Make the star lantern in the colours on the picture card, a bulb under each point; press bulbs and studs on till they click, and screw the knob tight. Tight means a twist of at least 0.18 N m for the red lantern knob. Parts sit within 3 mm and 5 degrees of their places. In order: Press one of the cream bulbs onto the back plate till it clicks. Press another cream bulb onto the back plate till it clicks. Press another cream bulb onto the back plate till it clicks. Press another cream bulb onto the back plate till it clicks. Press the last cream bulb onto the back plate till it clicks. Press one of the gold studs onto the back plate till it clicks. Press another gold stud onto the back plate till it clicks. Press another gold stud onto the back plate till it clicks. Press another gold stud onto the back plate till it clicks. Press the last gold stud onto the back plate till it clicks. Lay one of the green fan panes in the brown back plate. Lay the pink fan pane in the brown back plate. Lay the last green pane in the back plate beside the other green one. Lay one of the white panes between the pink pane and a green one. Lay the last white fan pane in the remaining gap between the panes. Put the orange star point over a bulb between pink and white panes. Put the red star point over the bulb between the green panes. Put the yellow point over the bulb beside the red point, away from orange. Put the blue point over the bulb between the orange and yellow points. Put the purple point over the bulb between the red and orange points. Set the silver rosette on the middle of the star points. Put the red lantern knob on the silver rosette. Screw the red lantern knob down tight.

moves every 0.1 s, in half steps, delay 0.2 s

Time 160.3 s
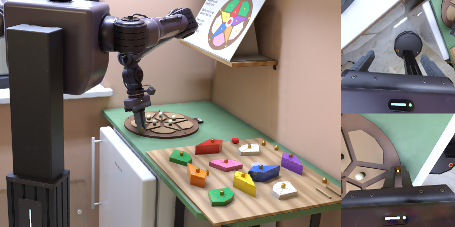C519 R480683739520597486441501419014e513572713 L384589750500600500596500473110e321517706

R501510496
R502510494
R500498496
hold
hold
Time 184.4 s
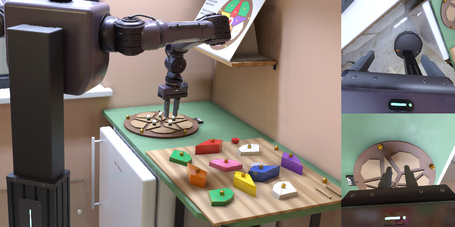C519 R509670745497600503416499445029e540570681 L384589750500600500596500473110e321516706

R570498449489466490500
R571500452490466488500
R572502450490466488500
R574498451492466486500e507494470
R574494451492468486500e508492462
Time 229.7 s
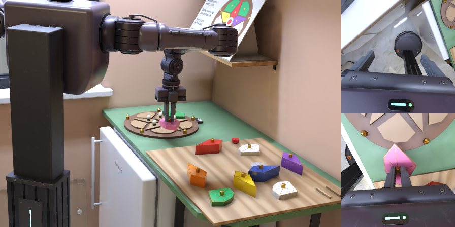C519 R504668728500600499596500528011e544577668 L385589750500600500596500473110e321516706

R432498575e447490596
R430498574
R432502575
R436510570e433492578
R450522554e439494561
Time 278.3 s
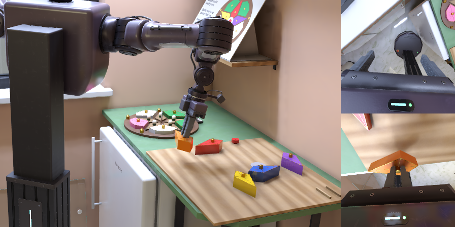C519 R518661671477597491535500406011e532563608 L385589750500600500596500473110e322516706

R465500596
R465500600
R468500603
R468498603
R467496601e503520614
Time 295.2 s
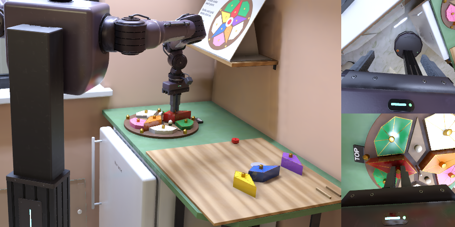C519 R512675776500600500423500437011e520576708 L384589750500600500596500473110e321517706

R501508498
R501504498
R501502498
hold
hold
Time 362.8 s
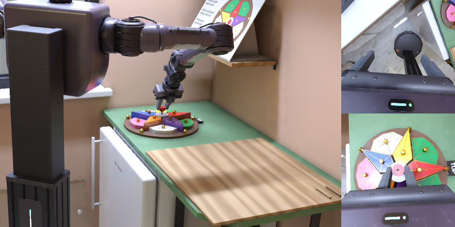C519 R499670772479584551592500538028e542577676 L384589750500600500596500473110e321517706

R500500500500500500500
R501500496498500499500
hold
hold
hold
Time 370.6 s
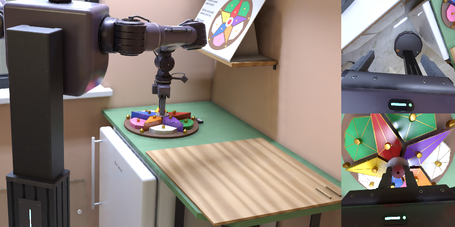C519 R498676771499600500502500400028e522581705 L384589750500600500596500473110e321517705

R505498493500606500500e498502506
R505498493500606500500e499506504
R505498493500606500500e499506502
R505498493500606500500e497498503
R504500495500608500500e494502504
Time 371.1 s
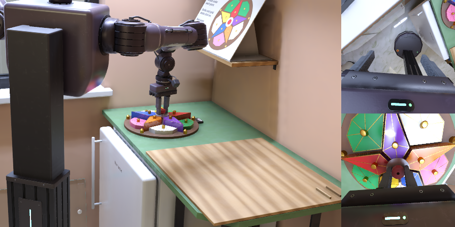C519 R499676771499600501416500445027e523581705 L384589750500600500596500473110e321517705

R503498497500608500500e493500506
R503498497500604500500
R503498497500588500500e497508503
R501498496500568500515
R501498496500546500511
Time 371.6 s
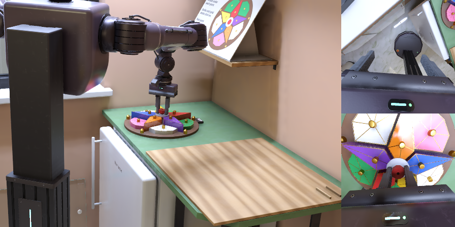C519 R499676771500600501409500541027e523582705 L384589750500600500596500473110e321517706

R501498496500528500500
R501498496500514500500
hold
hold
R499500497
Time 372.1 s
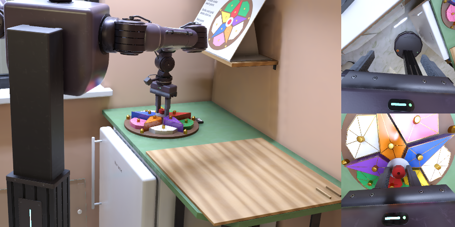C519 R499676771500600501427500568038e523583704 L384589750500600500596500473110e321517706

hold
hold
hold
R499498497500470500500
R499498497500436500500
R499498497500414500500e493480508
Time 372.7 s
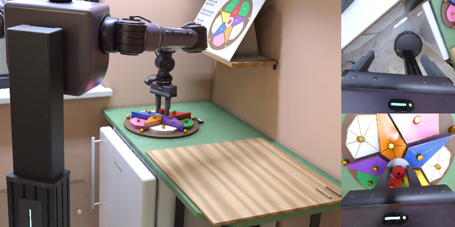C519 R499676771500600500426500568038e523583704 L384589750500600500596500473110e321517706

R499498497500402500500
R499498497500396500500
R499500497500394500500
R501498498500396500500e490478511
R501498496500396500500
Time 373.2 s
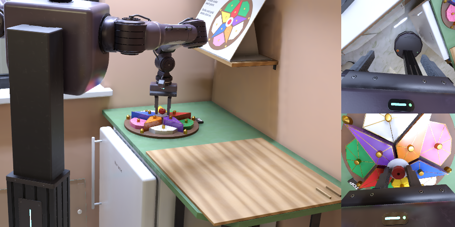C519 R499676770500600500400500492038e522579706 L384589750500600500596500473110e321517706

R499498497500394500500
R499498497500394500500e487476512
R499498497500396500500
R499496497500396500500
R501498498500396500500e491490507
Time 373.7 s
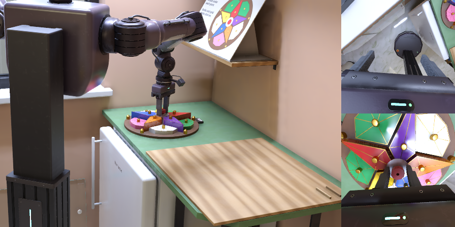C519 R499677770500600500455500411038e520572708 L384589750500600500596500473110e321517705

R501498498502394501500e494498504
R501498498500394500500e499502502
R501498498500396500500
R500500496500396500500e497502503
R501498496500394500500e499508502
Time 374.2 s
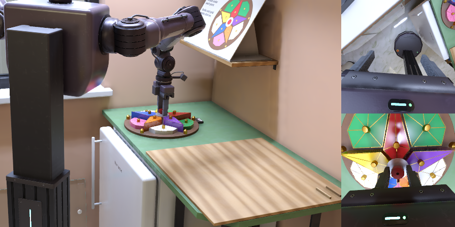C519 R499676771500600500552500415038e519569709 L384589750500600500596500473110e321517705

R501498496500394500500e497504503
R499498497500396500500e497502503
R499500497500396500500e497502503
R499500497500396500500e497500503
R499498497500394500500e499504502
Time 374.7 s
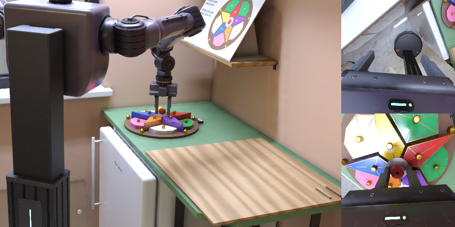C519 R499676770500600499600500500038e519569709 L384589750500600500596500473110e321517705

R501498498500394500500e499504502
R501500498500396500500e497502503
R499500497500398500500e497506503
R499498497500412500500
R501498498500432500462
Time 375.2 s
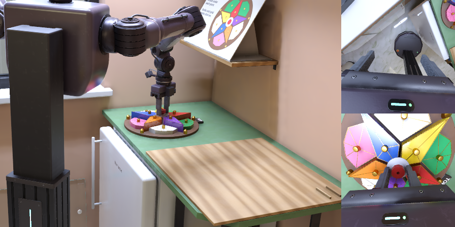C519 R499676770501600500553500585038e519569709 L384589750500600500596500473110e321517706

R501496498500454500500
R501496498500472500500
R501498498500486500500
hold
hold
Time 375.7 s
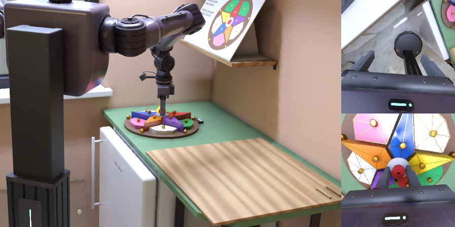C519 R499676771501600500497500600030e518567709 L384589750500600500596500473110e321517706

hold
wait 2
R499500497500532500500
R499500497500566500500
R499500497500586500500
R499500497500600500500
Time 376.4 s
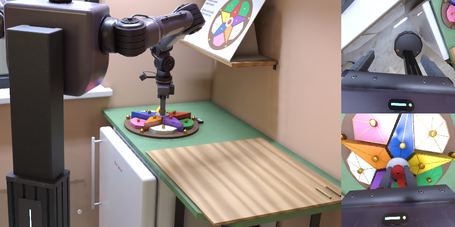C519 R499676771501600500506500600027e519568709 L384589750500600500596500473110e321517706

R499500497500606500500
R499500497500608500500
R501500498500608500500
R501500498500606500500
R501500498500606500500
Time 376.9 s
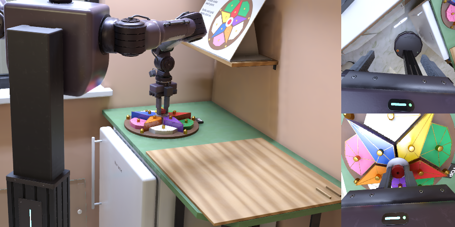C519 R499676770501600499584500554027e521575707 L384589750500600500596500473110e321517706

R501502498500608500500
R503502497500608500500e499510497
R503502497500608500500
R503502497500608500500e497502501
R503500497500606500500
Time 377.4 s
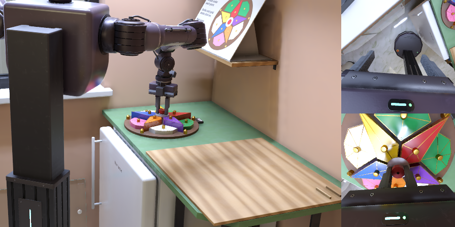C519 R499676770500600499589500455027e522580706 L384589750500600500596500473110e321517706

R503500497500606500500e498502506
R503500497500608500500
R504500495500608500500e498502506
R504500495498606499500
R504500495498606499500e495498502
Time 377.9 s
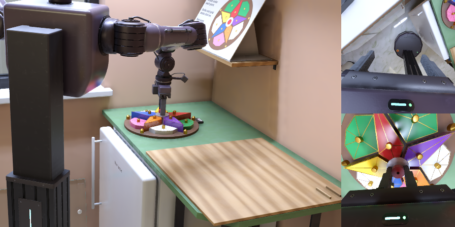C519 R499676771499600500507500400027e523582705 L384589750500600500596500473110e321518705

R505500493500608500500
R505500493500608500500e499502502
R505500493498608499500e494496504
R503500492498606499500e494500504
R503500492500606500500e497500503
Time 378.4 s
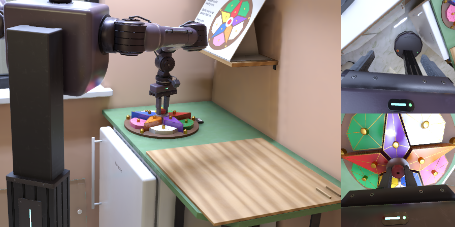C519 R499676771499600501418500443027e523581705 L384589750500600500596500473110e321517705

R503500492500606500500e497502503
R500500494500604500500e493504506
R500498494499588502500
R500498494499568502515
R500498494499548502511
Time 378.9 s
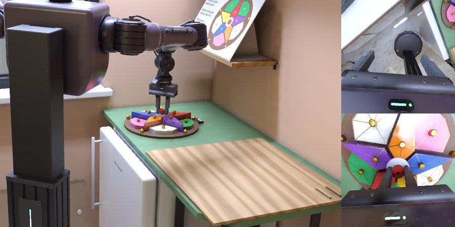C519 R499676771500600501409500541027e523581705 L384589750500600500596500473110e321517706

R500498496499528502500
R500496496500512500500
R499496497500504500500
hold
hold
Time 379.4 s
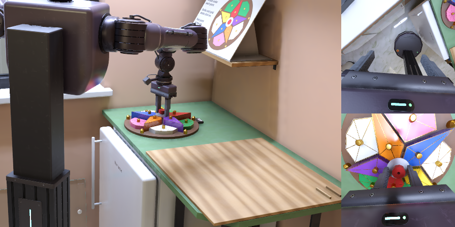C519 R499676770501600500432500574038e523584704 L384589750500600500596500473110e321516706

R499500497
hold
hold
hold
R499498497500468500500
R499498497500436500500
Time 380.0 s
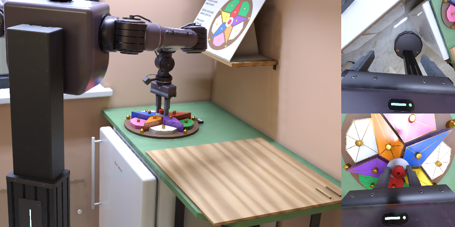C519 R499676770500600500433500574038e523584704 L384589750500600500596500473110e321516706

R499498497500416500500
R501498498500406500500
R501498498500400500500e492478510
R499500497500400500500
R499500497500400500500
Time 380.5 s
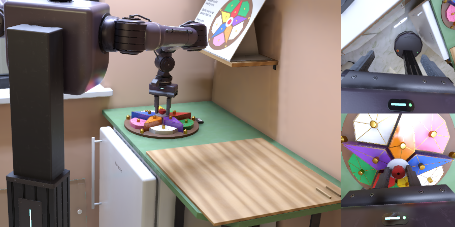C519 R499676770500600500403500522038e523581705 L384589750500600500596500473110e321516706

R497498497500400500500e490478511
R499498497502398501500
R501498498500400500500
R501500498500400500500
R499498497500400500500e487474512
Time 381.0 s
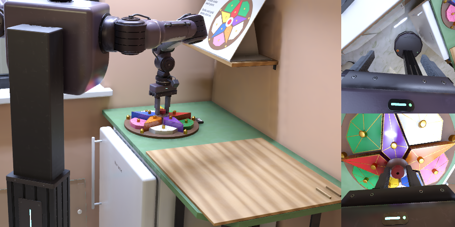C519 R499676770500600500427500432038e522575707 L384589750500600500596500473110e321516706

R499498497500400500500
R501498498500400500500
R501498498500400500500e491496507
R499498497502400501500e494506504
R501500496500400500500e502508501
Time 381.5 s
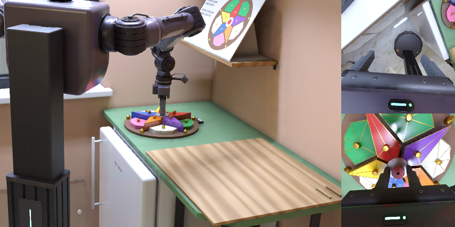C519 R499676770500600499515499401038e519569709 L384589750500600500596500473110e321516706

R501498496500398500500
R500498496500400500500e497502503
R499498497502400501500
R501500496500400500500e497506503
R500496500500400500500e499506502
